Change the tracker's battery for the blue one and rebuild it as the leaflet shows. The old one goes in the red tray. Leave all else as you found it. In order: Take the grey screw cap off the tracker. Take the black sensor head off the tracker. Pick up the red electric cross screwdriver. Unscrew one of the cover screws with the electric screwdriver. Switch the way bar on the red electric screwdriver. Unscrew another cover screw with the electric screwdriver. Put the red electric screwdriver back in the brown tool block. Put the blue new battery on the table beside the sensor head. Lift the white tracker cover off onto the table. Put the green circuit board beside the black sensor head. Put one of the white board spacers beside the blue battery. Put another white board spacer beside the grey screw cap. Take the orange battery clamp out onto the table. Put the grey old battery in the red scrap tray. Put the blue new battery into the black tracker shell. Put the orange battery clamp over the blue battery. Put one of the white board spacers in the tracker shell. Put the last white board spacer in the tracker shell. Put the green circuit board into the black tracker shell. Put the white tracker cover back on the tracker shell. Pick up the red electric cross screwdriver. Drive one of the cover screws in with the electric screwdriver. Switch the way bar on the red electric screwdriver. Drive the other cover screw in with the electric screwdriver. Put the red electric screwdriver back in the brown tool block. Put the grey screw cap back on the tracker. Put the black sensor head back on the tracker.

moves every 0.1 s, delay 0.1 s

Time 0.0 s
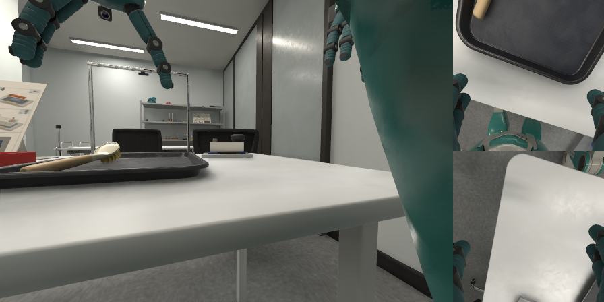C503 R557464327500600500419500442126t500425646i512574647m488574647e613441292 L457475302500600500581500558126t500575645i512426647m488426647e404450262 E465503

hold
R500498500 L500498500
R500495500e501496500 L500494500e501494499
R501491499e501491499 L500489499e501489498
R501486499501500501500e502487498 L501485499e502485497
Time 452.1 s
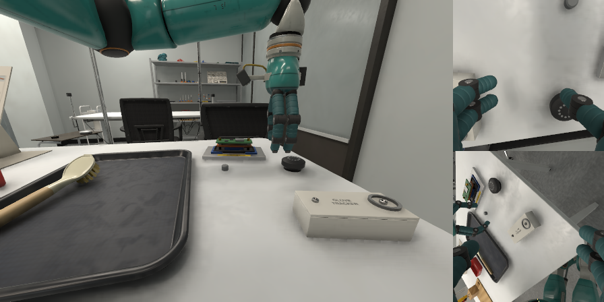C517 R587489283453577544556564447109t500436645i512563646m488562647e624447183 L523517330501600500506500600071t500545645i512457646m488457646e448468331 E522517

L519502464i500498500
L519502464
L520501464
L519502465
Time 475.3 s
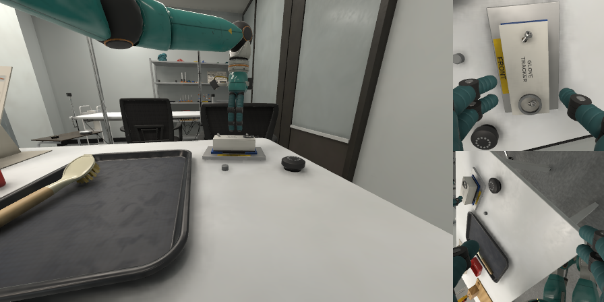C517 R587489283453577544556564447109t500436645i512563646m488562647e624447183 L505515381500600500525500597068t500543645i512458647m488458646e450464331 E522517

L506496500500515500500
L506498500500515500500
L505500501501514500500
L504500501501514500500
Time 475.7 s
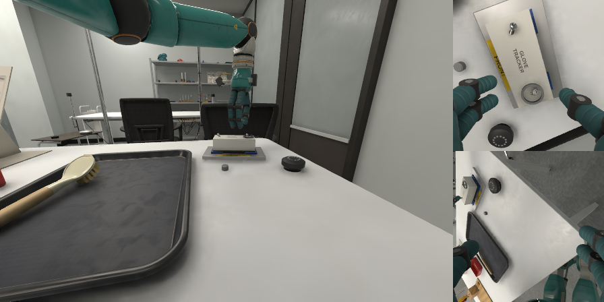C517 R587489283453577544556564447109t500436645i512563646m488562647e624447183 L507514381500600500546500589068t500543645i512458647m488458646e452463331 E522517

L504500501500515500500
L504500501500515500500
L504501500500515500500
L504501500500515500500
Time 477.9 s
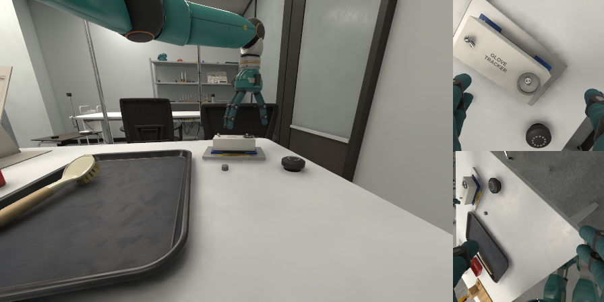C517 R587489282453577544556564447109t500436645i512563646m488562647e624447183 L512514381500600500586500551126t500575646i512428647m488427647e458463330 E522517

Lt500496500i500504500m500504500
Lt500488500i500512500m500512500
Lt500488500m500512500
Lt500490499i500510499m500511499
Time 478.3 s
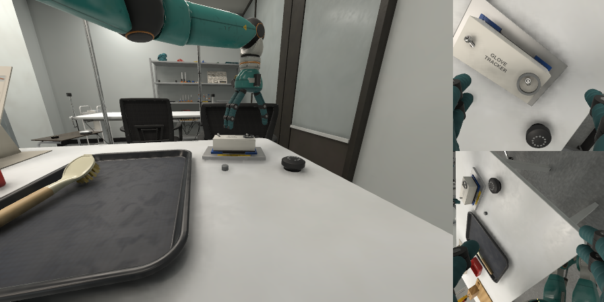C517 R587489282453577544556564447109t500436645i512563646m488562647e624447183 L512514381500600500586500551115t500567646i512435647m488435647e458463330 E522517

Lt500493499i500510499m500511499
Lt500494500i500511500m500511500
Lt500494500i500512500m500513500
Lt500493500i500513497m500513496
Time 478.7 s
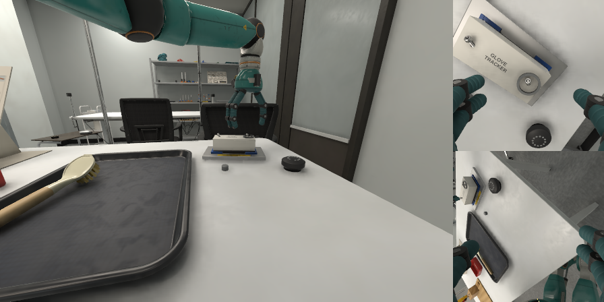C517 R587489282453577544556564447109t500436645i512563646m488562647e624447183 L512514381500600500586500551093t500558646i512448647m488448646e458463330 E522517

Lt500492500i500512493m500512492
Lt500492500i500513486m500514485
Lt500491498i500512487m500511488
Lt500491494i500511491m500510492
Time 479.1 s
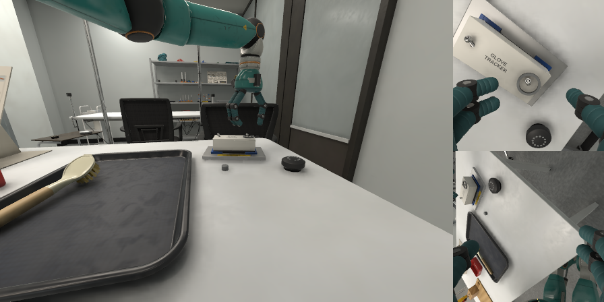C517 R587489282453577544556564447109t500436645i512563646m488562647e624447183 L512514381500600500586500551066t500549646i512465636m488467635e458463330 E522517

Lt500491491i500510497m500510498
Lt500489487i500511499m500511499
Lt500489489i500505500m500505500
Lt500491493i500505500m500505500
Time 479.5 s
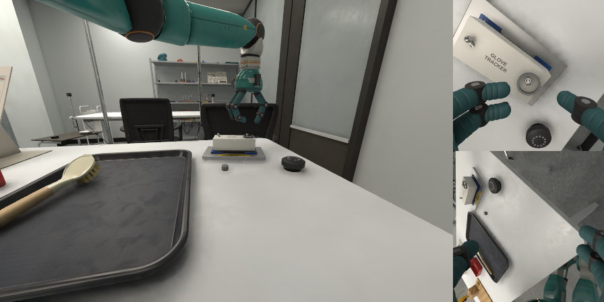C517 R587489282453577544556564447109t500436645i512563646m488562647e624447183 L512514381500600500586500551040t500535634i512478631m488478631e458463330 E522517

Lt500493497
Lt500494500m500502500
Lt500494500
Lt500497500m500501500
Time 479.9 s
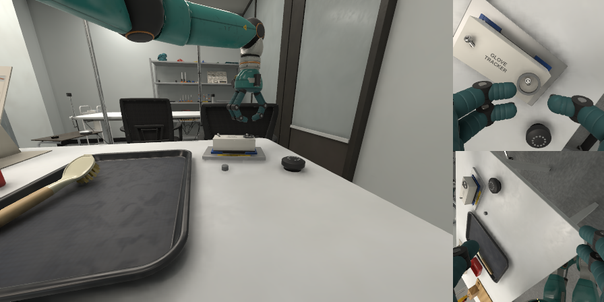C517 R587489282453577544556564447109t500436645i512563646m488562647e624447183 L512514381500600500586500551028t500526629i512481631m488481631e458463330 E522517

Lt500497499i500502499m500502499
Lt500499500i500501500m500501500
Lt500498499i500502499m500501499
Lt500497500i500499500m500499500
Li500499500
Lt500498501
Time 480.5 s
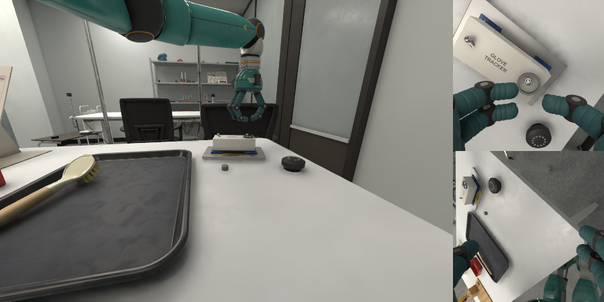C517 R587489282453577544556564447109t500436645i512563646m488562647e624447183 L512514381500600500586500551022t500521629i512482630m488482630e458463330 E522517

hold
Lt500503500i500497500m500497500
L500500500500499500500t500503500
L499500500500496500500t500504500i500496500m500496500
L498501500500493500500t500504500i500496500m500496500
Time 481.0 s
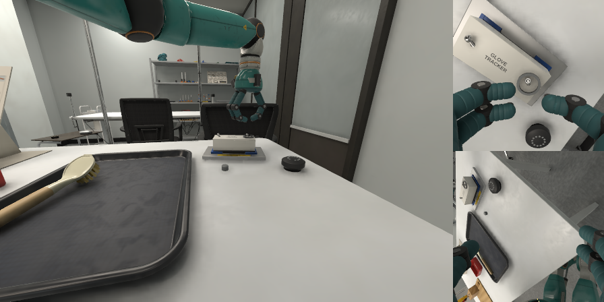C517 R587489282453577544556564447109t500436645i512563646m488562647e624447183 L512514381500600500585500553027t500523629i512479630m488479630e458463330 E522517

L496501500500490500500
L496501500500488500500t500505500i500495500m500495500
L496500500500487500500t500503500i500497500m500497500
L496500499500486500500t500506501i500494500m500494500
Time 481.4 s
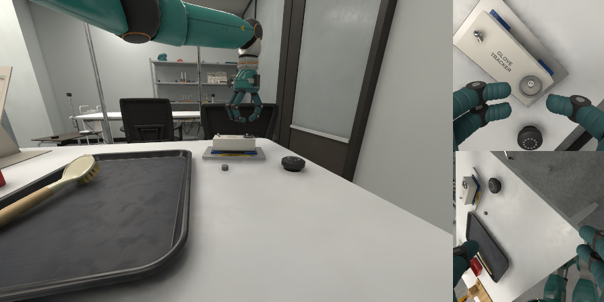C517 R587489282453577544556564447109t500436645i512563646m488562647e624447183 L510515381500600500574500567036t500527629i512474631m488474630e456463330 E522517

L495500499500486500500t500502500i500497500m500497500
L495500500500486500500t500506502i500494502m500493502
L495500500500486500500t500502500i500498500m500498500
L495500500500487500500t500506505i500493506m500493506
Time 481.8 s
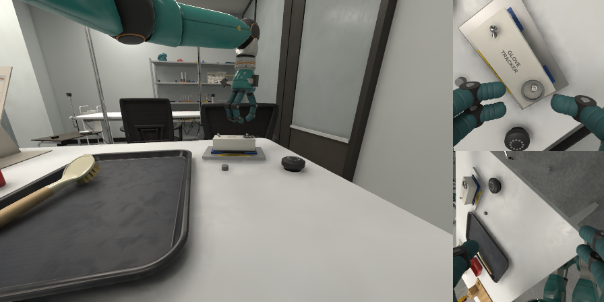C517 R587489283453577544556564447109t500436645i512563646m488562647e624447183 L508515381500600500558500581047t500532631i512469632m488469631e453464331 E522517

L496500500500487500500i500494506m500494506
L496500500500486500500t500507508i500495507m500495507
L495501499500486500500t500503503i500498503m500498503
L494502499500486500500t500505508i500496507m500496507
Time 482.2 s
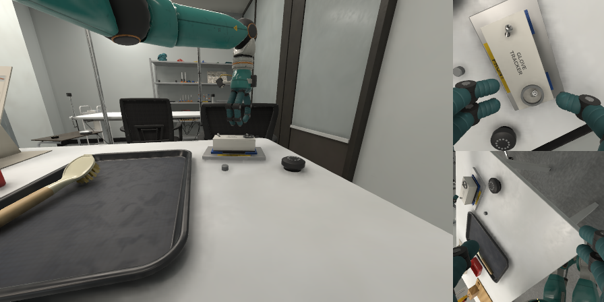C517 R587489282453577544555564447109t500436645i512563646m488562647e624447183 L506515381500600500541500591060t500539638i512462639m488462639e451464331 E522517

L495502499500486500500t500501502i500498502m500498502
L495502499500486500500t500504505i500495506m500495506
L494503500500487500500t500502503
L494505500500487500500
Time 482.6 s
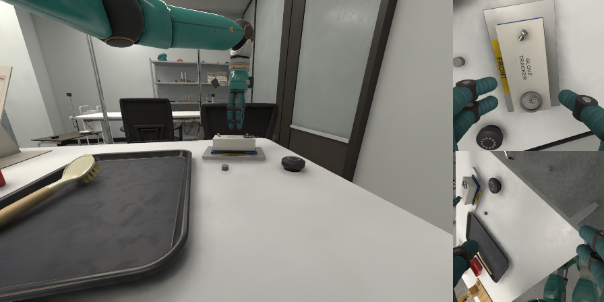C517 R587489282453577544555564447109t500436645i512563646m488562647e624447183 L503516381500600501521500598070t500543644i512457645m488457645e448465332 E522517

L495506500500489499500t500502501
L496508500500492500500
L498508500500495500500
L500506500500497500500
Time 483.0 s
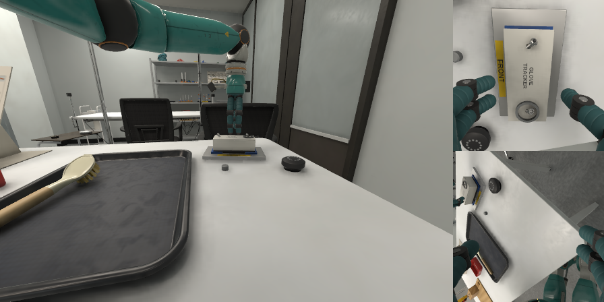C517 R587489282453577544556564447109t500436645i512563646m488562647e624447183 L502519381500600501508499600072t500545645i512456646m488456646e446466332 E522517

L499504500500498500500
hold
hold
hold
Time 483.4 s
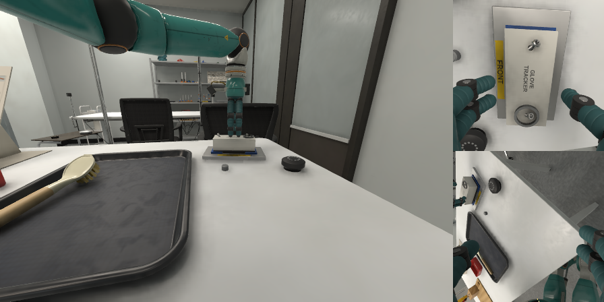C517 R587489282453577544556564447109t500436645i512563646m488562647e624447183 L502520381500600501506499600072t500545645i512456646m488456646e445467332 E522517

L500504500t500497500i500502500m500502500
L500508500t500495500i500504500m500504500
L500513500499500500500t500498500i500501500m500501500
L499514500t500497500i500502500m500502500
L499511500t500500497i500500498m500500498
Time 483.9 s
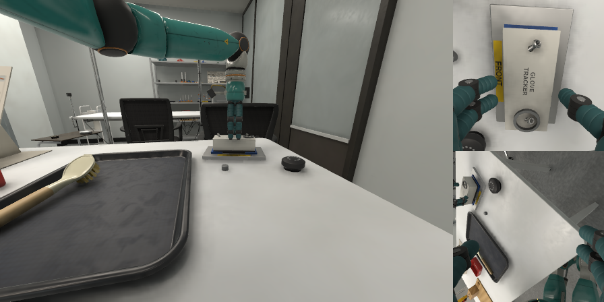C517 R587489282453577544556564447109t500436645i512563646m488562647e624447183 L501524381500600500506500600066t500542645i512458646m488458646e445469332 E522517

L500506500t500498500i500501500m500502500
L500503500t500498500i500502500m500502500
Lt500500499i500499500m500499500
Lt500498498i500501499m500501499
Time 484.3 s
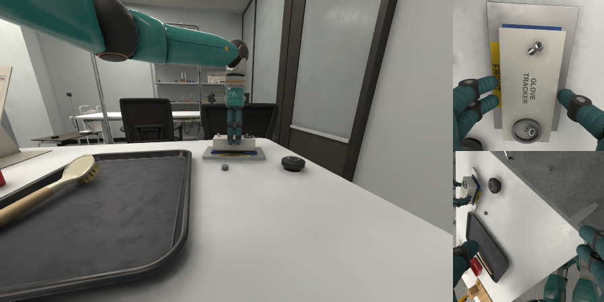C517 R587489282453577544556564447109t500436645i512563646m488562647e624447183 L501526381500600500506500600063t500540643i512459645m488460645e445470332 E522517

Li500501499
Lt500501497i500502495m500502495
Lt500499493i500507486m500507486
Li500502493m500502493
Lt500498495i500503493m500502493
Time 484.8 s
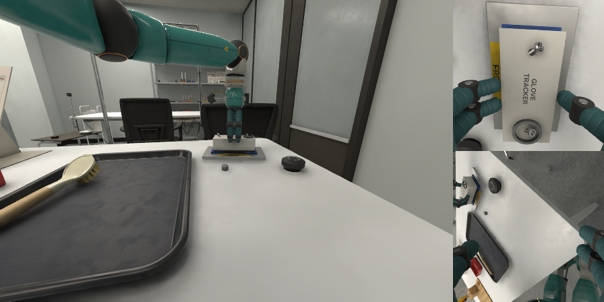C517 R587489282453577544556564447109t500436645i512563646m488562647e624447183 L501526381500600500506500600056t500538637i512466635m488466635e445470332 E522517

Lt500499502i500499502m500499502
Lt500498503i500502500m500503500
Lt500498503i500502501
Lt500496500i500503499m500503499
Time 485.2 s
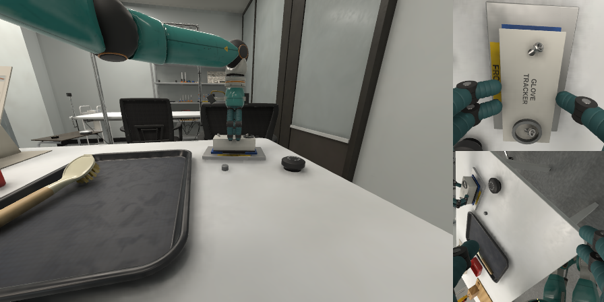C517 R587489282453577544556564447109t500436645i512563646m488562647e624447183 L501526381500600500506500600054t500537638i512466636m488466635e445470332 E522517

Lt500495498i500504498m500503498
Lt500494497i500504497m500504497
hold
Lt500497498i500502499m500502499
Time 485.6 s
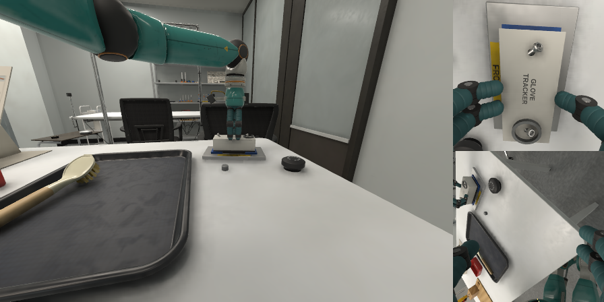C517 R587489282453577544556564447109t500436645i512563646m488562647e624447183 L501526381500600500506500600051t500535637i512467633m488467633e445470332 E522517

Lt500497498i500503498m500503498
L500499500t500496498i500504498m500504498
L500498500t500495498
L501496500t500494497i500505497m500505497
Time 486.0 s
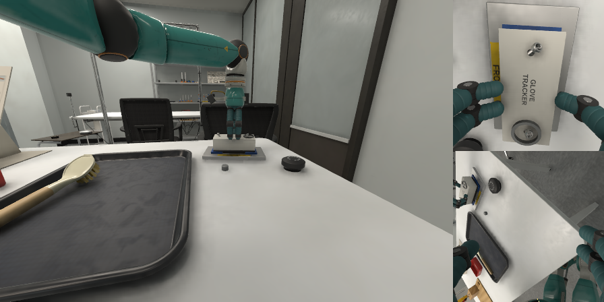C517 R587489283453577544556564447109t500436645i512563646m488562647e624447183 L501526381500600500506500600051t500536636i512468633m488468632e445470332 E522517

L501496500
L501495500
L500495500
L500494500
